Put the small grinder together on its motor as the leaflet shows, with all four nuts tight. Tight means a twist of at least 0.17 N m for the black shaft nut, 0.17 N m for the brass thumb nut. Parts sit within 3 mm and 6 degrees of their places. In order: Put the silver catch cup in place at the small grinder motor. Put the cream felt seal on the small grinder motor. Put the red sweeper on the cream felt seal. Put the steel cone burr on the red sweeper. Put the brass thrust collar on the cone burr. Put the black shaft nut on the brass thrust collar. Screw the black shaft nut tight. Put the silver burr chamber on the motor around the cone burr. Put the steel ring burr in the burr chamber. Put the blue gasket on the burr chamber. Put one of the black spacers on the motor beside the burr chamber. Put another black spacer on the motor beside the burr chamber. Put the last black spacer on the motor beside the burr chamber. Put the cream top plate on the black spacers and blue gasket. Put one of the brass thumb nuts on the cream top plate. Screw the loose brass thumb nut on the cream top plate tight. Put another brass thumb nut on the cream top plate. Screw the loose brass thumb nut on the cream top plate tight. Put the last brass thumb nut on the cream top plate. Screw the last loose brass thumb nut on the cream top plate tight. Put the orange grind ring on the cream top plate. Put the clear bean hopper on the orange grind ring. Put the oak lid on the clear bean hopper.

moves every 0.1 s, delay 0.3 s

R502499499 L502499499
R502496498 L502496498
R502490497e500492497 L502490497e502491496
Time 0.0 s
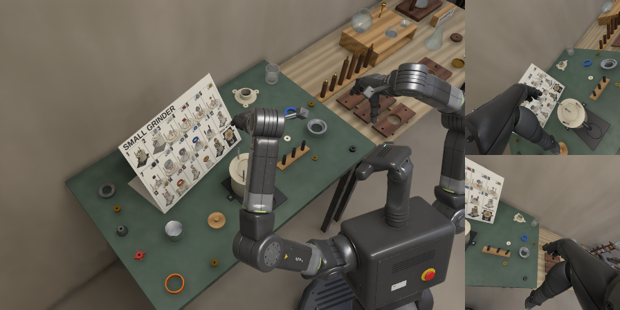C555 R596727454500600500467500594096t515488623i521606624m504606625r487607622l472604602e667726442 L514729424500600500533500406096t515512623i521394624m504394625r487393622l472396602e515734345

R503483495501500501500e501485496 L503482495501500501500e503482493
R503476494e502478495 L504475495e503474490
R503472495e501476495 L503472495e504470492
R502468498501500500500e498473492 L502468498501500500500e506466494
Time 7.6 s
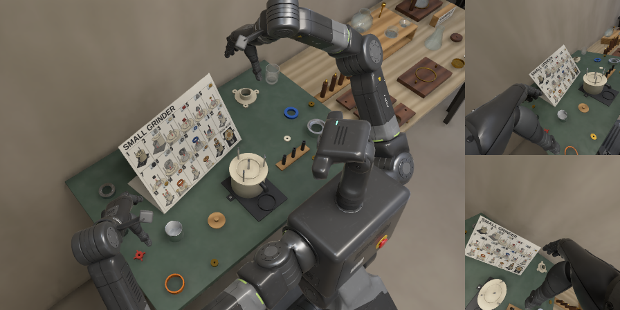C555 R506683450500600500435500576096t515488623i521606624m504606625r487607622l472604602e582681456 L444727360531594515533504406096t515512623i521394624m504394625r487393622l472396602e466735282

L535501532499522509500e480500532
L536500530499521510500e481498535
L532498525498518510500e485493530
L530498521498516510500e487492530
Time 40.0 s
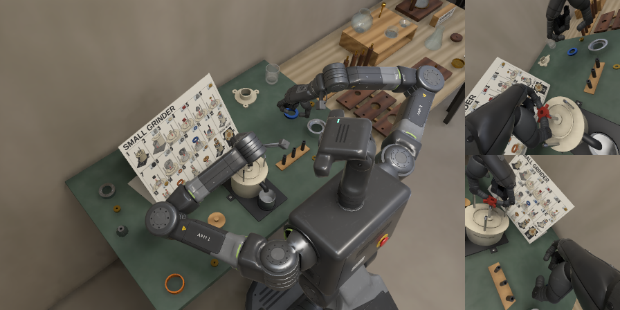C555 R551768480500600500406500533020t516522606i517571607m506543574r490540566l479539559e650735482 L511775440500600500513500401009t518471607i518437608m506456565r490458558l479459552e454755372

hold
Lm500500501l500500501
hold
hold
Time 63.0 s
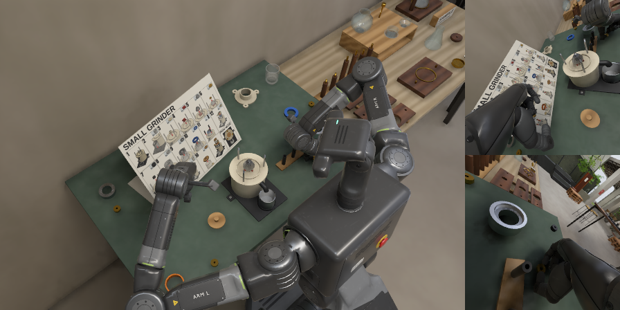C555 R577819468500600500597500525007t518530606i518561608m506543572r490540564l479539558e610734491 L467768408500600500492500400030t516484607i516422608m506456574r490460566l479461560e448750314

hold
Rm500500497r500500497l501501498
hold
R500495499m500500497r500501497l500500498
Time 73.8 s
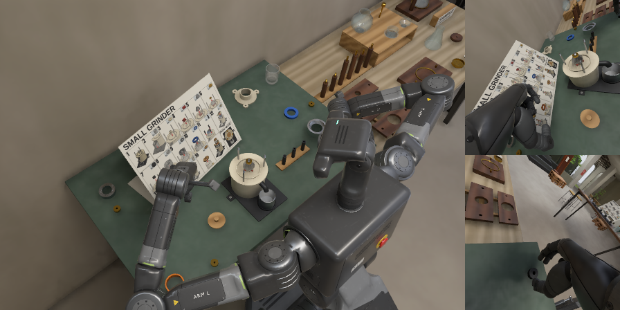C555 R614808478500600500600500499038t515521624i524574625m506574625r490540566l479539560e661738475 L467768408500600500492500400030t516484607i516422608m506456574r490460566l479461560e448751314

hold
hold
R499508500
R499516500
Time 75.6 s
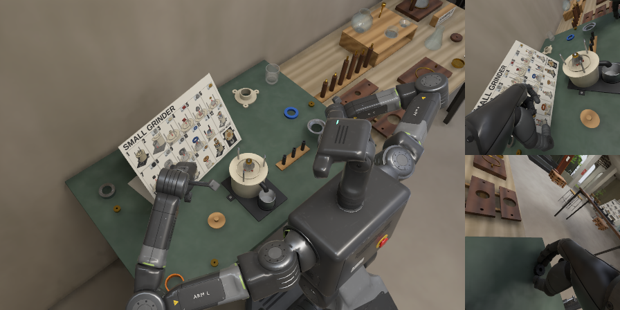C555 R613815479500600500600500499027t515525624i524568625m506567626r490540566l479539560e658739477 L467768408500600500492500400030t516484607i516422608m506456574r490460566l479461560e448751314

Rt500503500i500496500
Rt500498500i500496500m500501500
Ri500495500
Ri500495500
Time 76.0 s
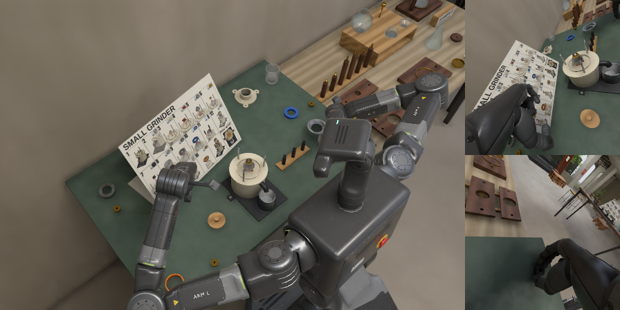C555 R613815479500600500600500499020t515527624i524563625m506562626r490540566l479539560e658739477 L467768408500600500492500400030t516484607i516422608m506456574r490460566l479461560e448751314

Rt500501500i500499500m500499500
Rt500508499i499498499m500496499r500500499l500500499
Rt501512498i499497498m500495498r500500497l501500497
R499498499
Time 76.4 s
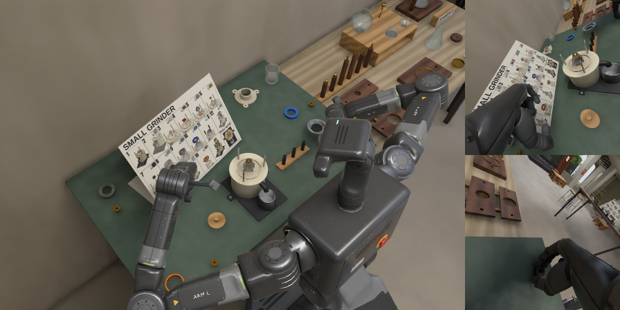C555 R613815479500600500600500499021t515525624i524558626m506563625r490540566l479539560e658739477 L467768408500600500492500400030t516484607i516422608m506456574r490460566l479461560e448751314

R496491498500498500500t501510497i499495498m500495498r500500497l501501497
R490482496500495500500t501512497i499494498m500494498r500500497l501500497
R477477491500490500500t501513496i499493497m500493497r500500497
R465476486500485499500t501514496i499492497m500492497r500500497l500500498
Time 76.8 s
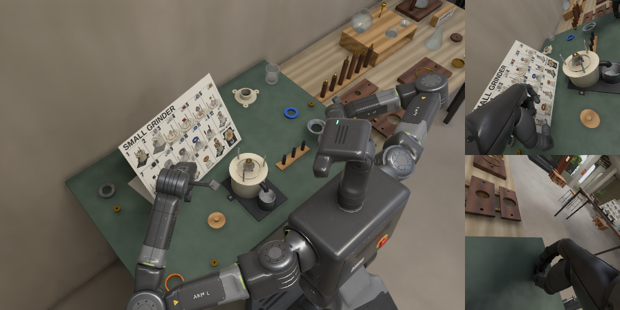C555 R613814478500600500600500499017t515528624i524559625m506561625r490540564l479539557e657738477 L467768408500600500492500400030t516484607i516422608m506456574r490460566l479461560e448751314

R457476483500481500500t501515496r500500497l500500498
R455476482500480500500t501516496i498492498m499491497l500500498
R455475482500480500500t501518494i498491497m499490496r500501497l500501498
R455475482500480500500t501520494i498490497e442473510
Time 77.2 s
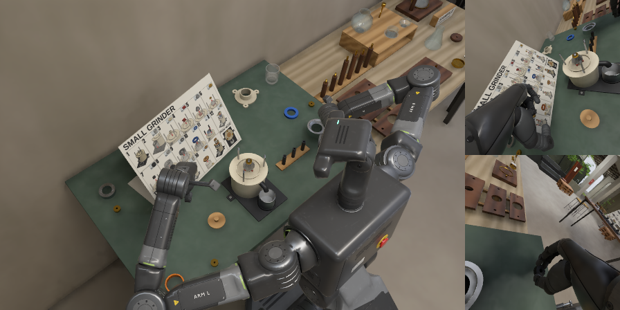C555 R603806475500600500599500514016t516529624i524558624m507561625r490540560l479539554e650735481 L467768408500600500492500400030t516484607i516422608m506456574r490460566l479461560e448751314

R454475481499479500500l500501499e441466504
R455476482499479501500r499501499l500501499e444462496
R456476482500480501500e446460489
R456475482500480501500e451462485
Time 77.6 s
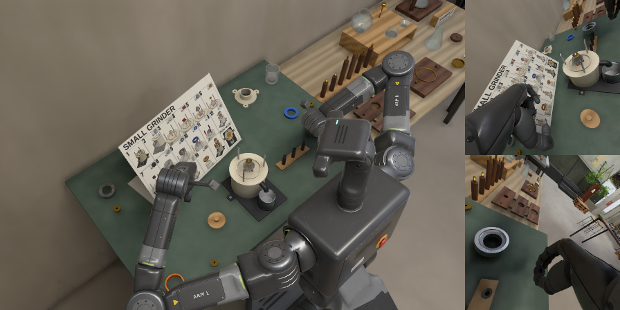C555 R585797468500600501592499540016t515529624i524558625m506561625r491541557l479540552e629726488 L467768408500600500492500400030t516484607i516422608m506456574r490460566l479461560e448751314

R455475481500479500500m499490495r500502499l500501499e453459479
R455476482499480500500e459467478
R456476482500480500500e464474479
R457475483500480501500e469473474
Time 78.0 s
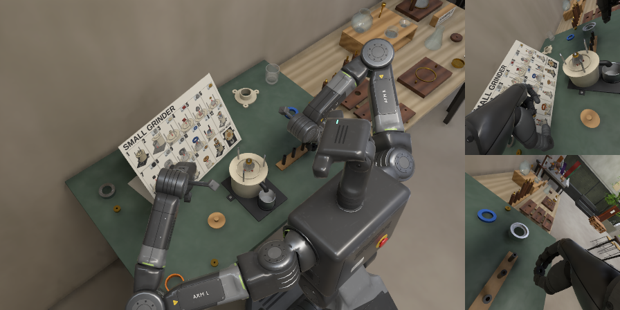C555 R567787461500600500577500564016t515529624i524558625m506561625r490541557l478541551e607710485 L467768408500600500492500400030t516484607i516422608m506456574r490460566l479461560e448751314

R456475482500479501500e472474474
R456475482500479501500e475481477
R457476482499480500500e477490482
R457476483500480500500e478492483
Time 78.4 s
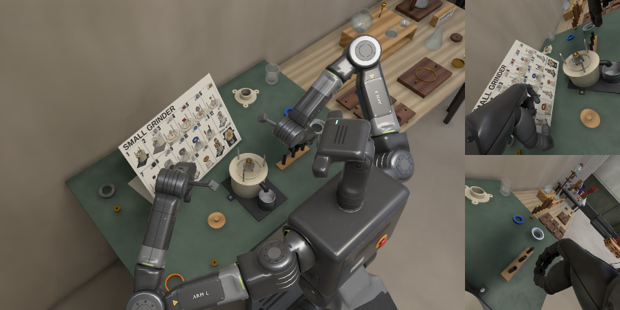C555 R549778454500600501557499582015t515529624i524557625m505560625r490543556l478542550e592699476 L467768408500600500492500400030t516484607i516422608m506456574r490460566l479461560e448751314

R457480483500480501500e477495484
R456485483500479501500e476498485
R457491483500480501500e476502486
R459496483500481501500e476504486
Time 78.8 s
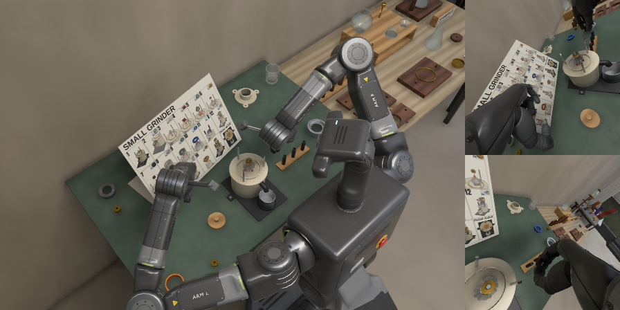C555 R532769447501600500532499595015t515529624i524557625m505560625r490543556l478542550e582693468 L467768408500600500492500400030t516484607i516422608m506456574r490460566l479461560e448751314

R470506487500486501500
R482515493500491501500
R493516497
R499508499
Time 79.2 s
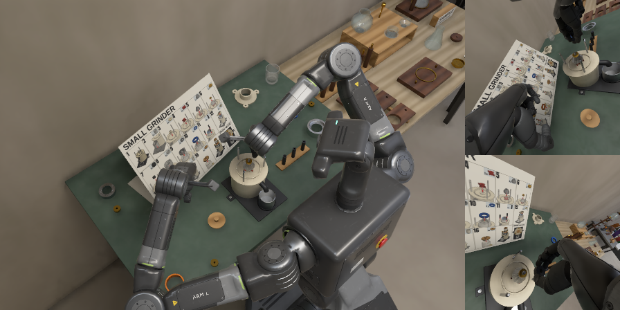C555 R515766441501600500507500600015t515529624i524557625m505560625r490543556l478542550e572693462 L467768408500600500492500400030t516484607i516422608m506456574r490460566l479461560e448751314

R502502500
R502500500
hold
hold
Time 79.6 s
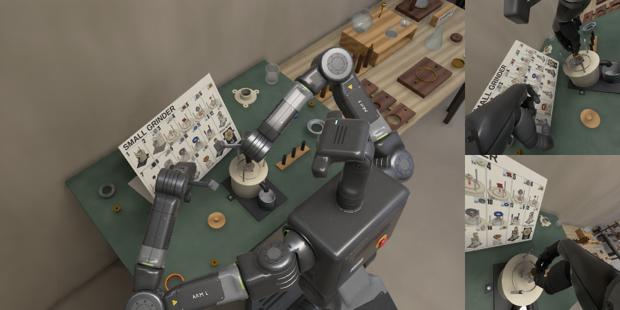C555 R511771439500600500501500600015t515529624i524557625m505560625r490543556l478542550e568696461 L467768408500600500492500400030t516484607i516422608m506456574r490460566l479461560e448751314

hold
hold
hold
R503499500
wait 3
R501500501t500521493m500491496
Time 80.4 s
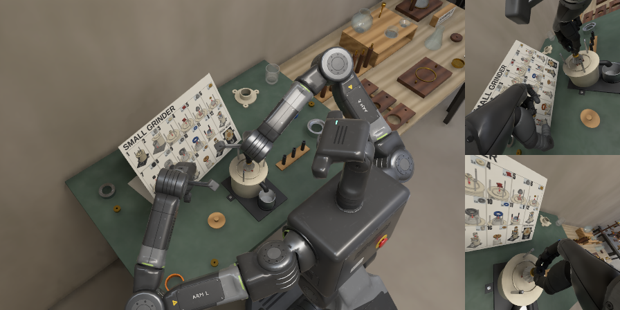C555 R512771439500600500501500600015t515529624i524557625m505560625r490543556l478542550e568696461 L467768408500600500492500400030t516484607i516422608m506456574r490460566l479461560e448751314

R501502502
R501505502
R501507501
R501506500
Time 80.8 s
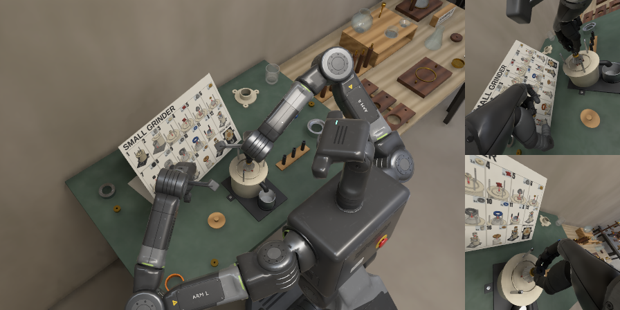C555 R512772439500600500501500600015t515529624i524557625m505560625r490543556l478542550e568696461 L467768408500600500492500400030t516484607i516422608m506456574r490460566l479461560e448751314

hold
R502501500
hold
R503499500
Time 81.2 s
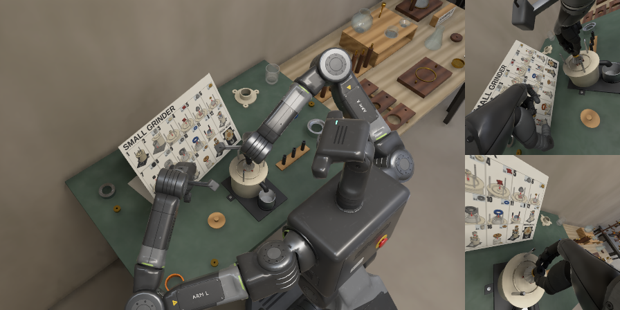C555 R511774440500600500501500600015t514529624i524557625m506561625r490543556l478542550e567697462 L467768408500600500492500400030t516484607i516422608m506456574r490460566l479461560e448751314

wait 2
R503499500500519499500
R503499500499539499500
R503499500500550500500e476517491
R504499500500552500500t502520494i498491497m500490496e478533504
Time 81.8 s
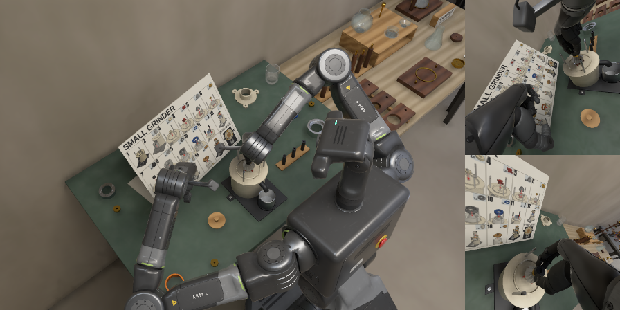C555 R511774440500600500501500600015t514529624i524558625m506561625r490543556l478542550e567697462 L467768408500600500492500400030t516484607i516422608m506456574r490460566l479461560e448751314

R504499500500552500500e480543511
R504500500500552500500
R503500499500552500500
R503499499500549500500
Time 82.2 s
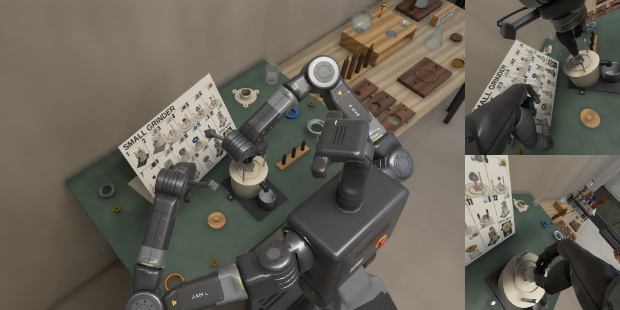C555 R512774440500600500556500583016t514529624i524558625m506561625r490543556l478542550e559704460 L466768408500600500492500400030t516484607i516422608m506456574r490460566l479461560e448751315

R502499499500533500500
hold
hold
hold
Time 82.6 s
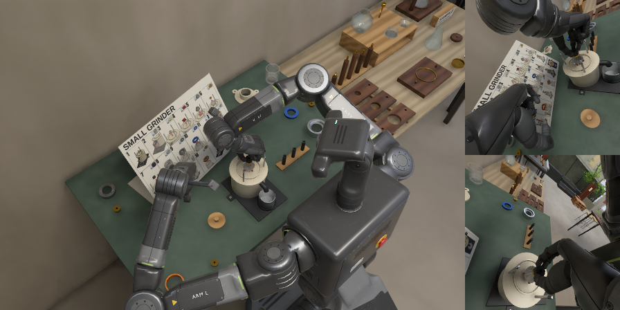C555 R512774440500600500596500528016t515529624i524557625m506561625r490543556l478542550e556713462 L467768408500600500492500400030t516484607i516422608m506456574r490460566l479461560e448751314

Rt502516495i499494497m500492497
Rt501505499i499498499m500497499
Rt500499500i500501500m500501500
R502498500500499500500t500499500i500501500m500501500
R500492499t500498500i500502500m500502500
R499486498t500498500i500502500m500502500e499490493
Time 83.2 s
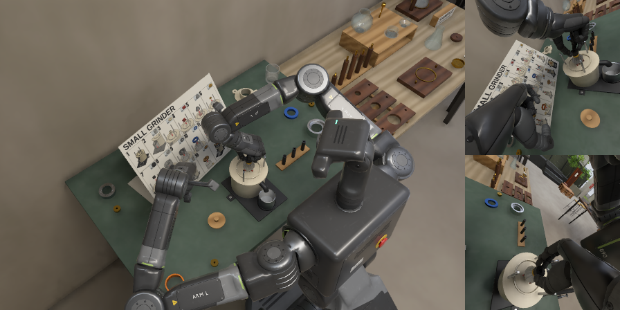C555 R512774440500600500599500516017t515528624i524558625m506561625r490543556l478542550e556714463 L467768408500600500492500400030t516484607i516422608m506456574r490460566l479461560e448751314

R499487498t500496500i500506500m500505500r500499501l500499501e499490493
Rt500499500i500508500r500499502l501497503e500494496
Ri500506500r500498506l500499504
Rr500499504l501499506
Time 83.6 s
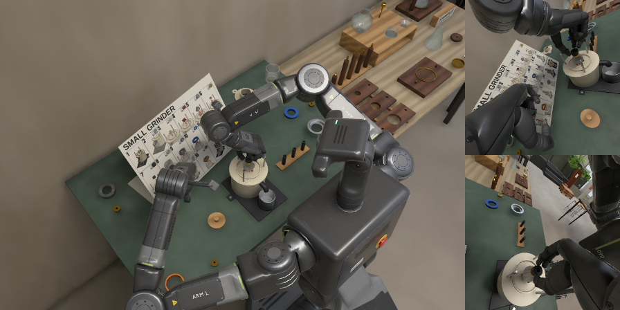C555 R512772440500600500599500517021t515526624i524560625m506563625r490543556l478542550e556712462 L467768408500600500492500400030t516484607i516422608m506456574r490460566l479461560e448751314

Rt500501500
R502499500500488500500t500506500i500495500m500495500r500499506l501499505
R504499501500467501500r500499505e502493498
R504500501500449501500t500505500i500495500m500495500e506488499
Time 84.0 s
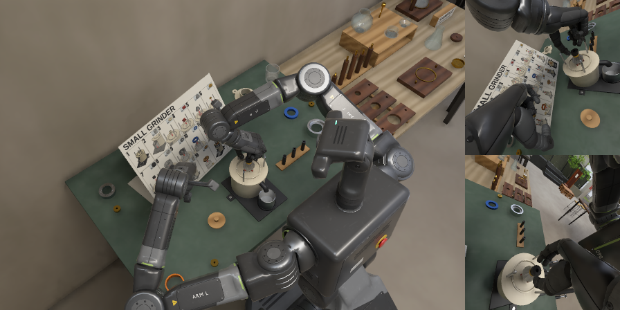C555 R512771439500600500599500517028t515525624i524568625m506568625r490541561l478540556e556711461 L467768408500600500492500400030t516484607i516422608m506456574r490460566l479461560e448751314

R503499501500442501500t500504500i500496500m500496500e511477496
R501499500500440500500t501509498i499495499m500495498r500500499l500500499e517466492
R501499501500440500500t500501500i500498500m500498500r500500501l500499500
R501499501500440499500t500507498i499497499m500496499r500501500l500500499e526483510
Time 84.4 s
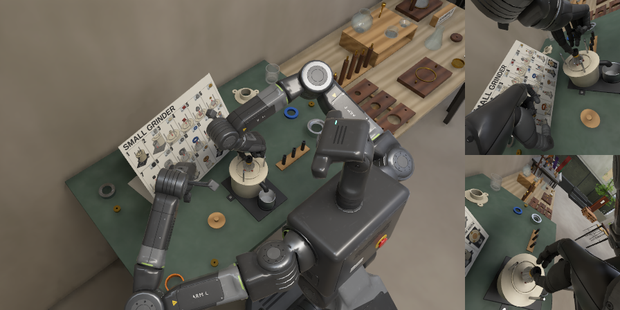C555 R512771440500600500580501559017t515531624i524562625m506562625r490540566l479539560e557708461 L467768408500600500492500400030t516484607i516422608m506456574r490460566l479461560e448751314

R501499500500440500500t501514495i499493498m499493497r500501498l500500498
R501499500500440500500t500498501i500501501m500501501r499500500l500501500e533504528
R501499499500441501500r500500501l500500501
R501500499500440501500t499490503i501505501
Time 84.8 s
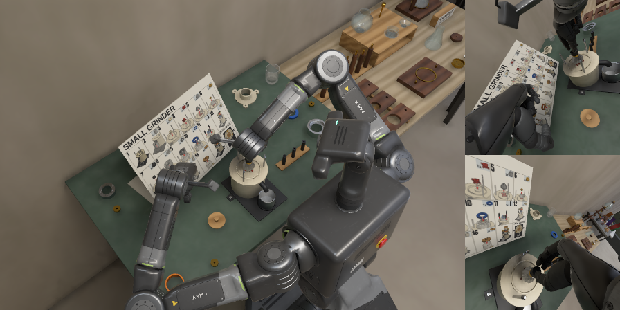C555 R512771440500600499511501599006t515537623i523558625m506558625r490540566l479539559e565699461 L467768407500600500492500400030t516484607i516422608m506456574r490460566l479461560e448751314

R501500499500440501500m500502500
R501499500500441500500
R501499500500444500500
R501500500500445501500e538528521
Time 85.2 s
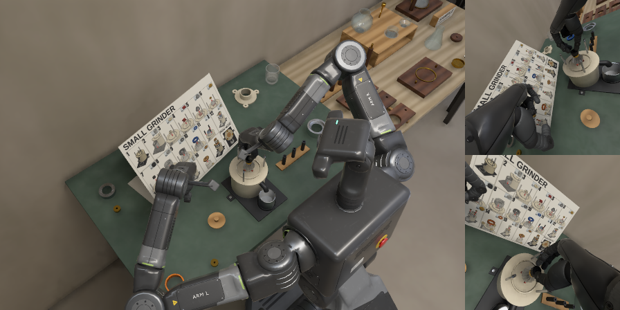C555 R512771440500600499444501583010t515534624i524560626m506559626r490541566l478539559e580702473 L467768408500600500492500400030t516484607i516422608m506456574r490460566l479461560e448751314

R501500500499449501500
R501500500499453501500
R500501500499478500500
R500504500499512500500e496488495
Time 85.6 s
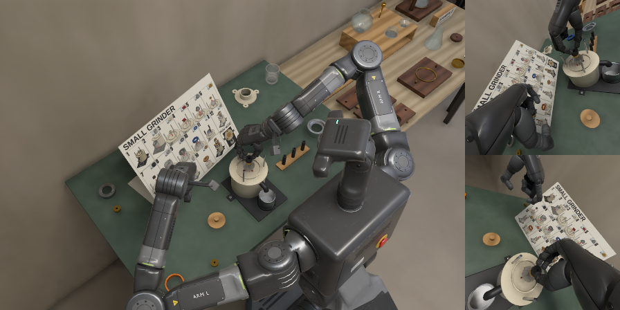C555 R512771440501600501402501521012t515533624i524560625m506560625r490541566l478539560e597712484 L467768408500600500492500400030t516484607i516422608m506456574r490460566l479461560e448751314

R501506500499537500500e487473488
R501504500500548500500
R502503500500553500500
R501503501500558500500
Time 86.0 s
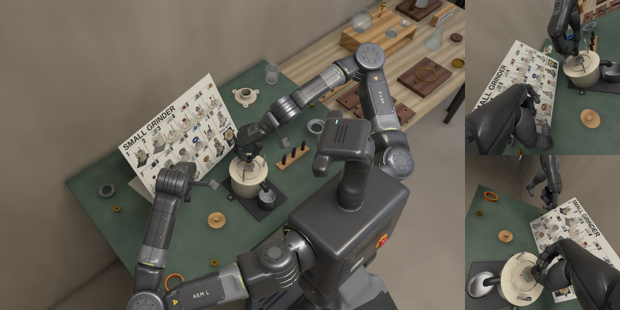C555 R512772440500600500400500497012t515533624i524560625m506560625r490541566l478539560e601716486 L467768408500600500492500400030t516484607i516422608m506456574r490460566l479461560e448751314

R501503501500562500500t503499500e448477469
R501502501500566499500
R502502500500567499500t504500501
R502502500501567499500t504500501e451494464
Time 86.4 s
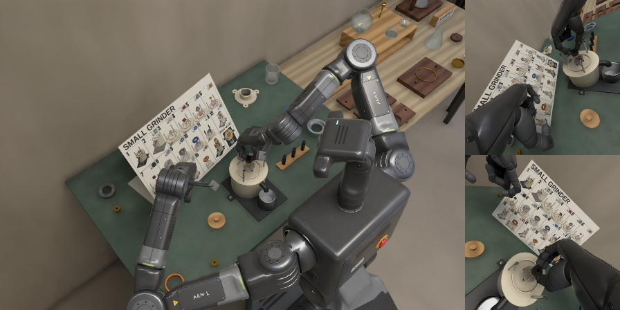C555 R512773440500600499422500562012t513534624i524561625m506560625r490541566l478539560e590706479 L467768408500600500492500400030t516484607i516422608m506456574r490460566l479461560e448751314

R502502500501567499500t503505499i499497499m500497499r500500499l501500499
R502503500501567499500t503507498i499496499m500496499r500500497l501500498e463503470
R501503500500567499500t503500500i500500501m500501500r500499500l501500500e468524488
R501501500500545499500t503498501l500500501
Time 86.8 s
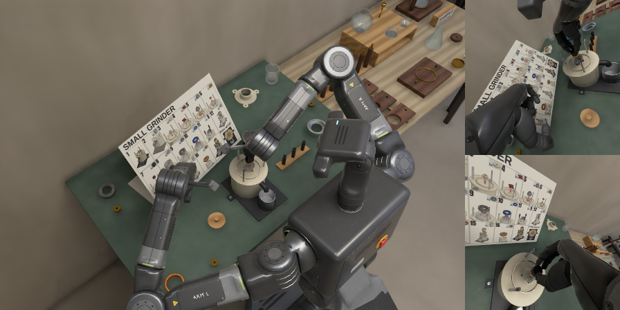C555 R512773440499600499488501599013t512533624i524561625m506560625r490541566l478539560e570700466 L467768407500600500492500400030t516484607i516422608m506456574r490460566l479461560e448751314

R501497501500499499500t504497502i500502501r500500502e500493494
R501495501500457500500i500501500m500501501e519469493
R502495500500437500500t504497501e530471504
R502497499500435499500e533493523
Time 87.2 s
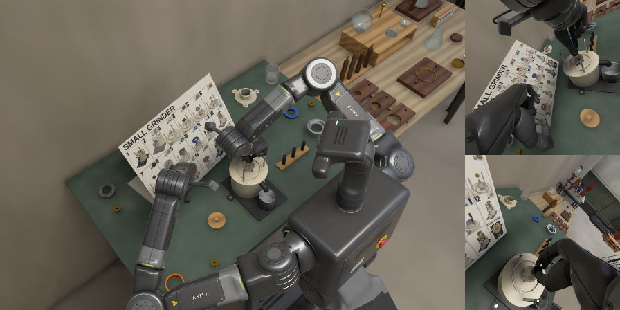C555 R512773440500600500564501577010t513535623i524560626m506560625r490540566l479539559e559705460 L467768407500600500492500400030t516484607i516422608m506456574r490460566l479461560e448751314

R501498499500434500500t499500500m500499500
R500500500500434500500t498501500
R500499500500434501500
R501499499500436501500
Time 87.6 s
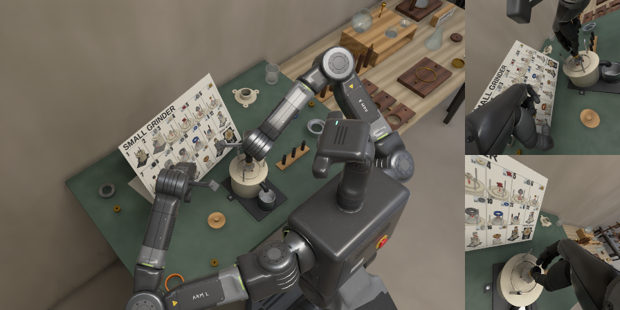C555 R512771440500600500489500599014t517532625i524561626m506561626r490540566l479539560e569696462 L467768407500600500492500400030t516484607i516422608m506456574r490460566l479461560e448751314

R501498499500440501500e549525532
R501499499500443500500
R501499500499449500500
R501499500499453501500
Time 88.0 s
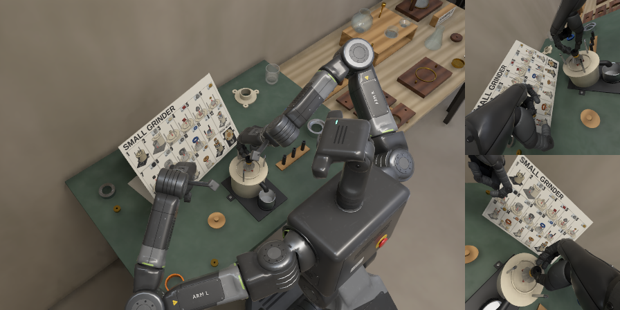C555 R512772440501600500423500564013t515533625i524561626m506560626r490540566l479539560e587703477 L467768408500600500492500400030t516484607i516422608m506456574r490460566l479461560e448751314

R500499501498461501500
R500502501499489501500
R501505500499520500500e494484493
R502506499500540500500e484472486
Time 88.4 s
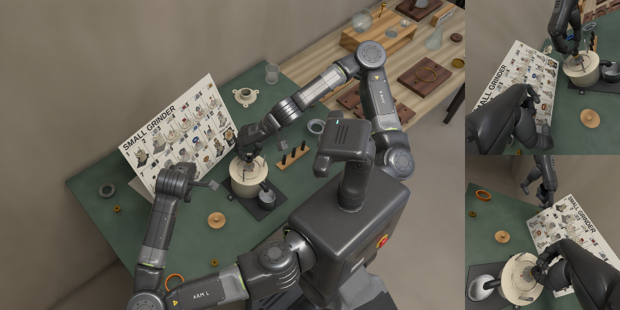C555 R512771439500600501400500491013t515533625i524561626m506560626r490540566l479539560e600713485 L467768408500600500492500400030t516484607i516422608m506456574r490460566l479461560e448751314

R502504499500548500500e474471482
R501504500500553500500t502499500e463475479
R501504501500558500500t503499500e453475472
R501504501500563499500t504499500m500500499e447477467
